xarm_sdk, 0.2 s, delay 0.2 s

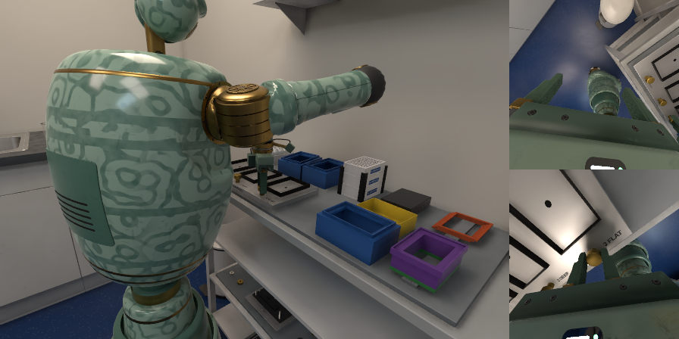R 332 -126 59, 1 -1 -100, -75 -67 0, 26. L 379 346 219, 0 0 -100, 29 -96 0, 110. Base. Camera -361 -533 400, 80 50 -33, 53 -85 1
right.set_servo_cartesian([332.4, -126.4, 58.9, -180.0, -0.6, -48.2])
right.set_gripper_position(203)
left.set_servo_cartesian([379.4, 345.6, 218.7, -179.9, -0.3, 16.7])
left.set_gripper_position(850)
base.move(0.0, 0.0, 0.0)

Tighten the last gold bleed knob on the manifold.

right.set_servo_cartesian([333.4, -127.2, 58.5, -180.0, -0.4, -50.7])
right.set_gripper_position(103)
left.set_servo_cartesian([380.1, 345.4, 218.4, -179.9, -0.3, 16.7])
base.move(-0.1, 0.0, 0.0)
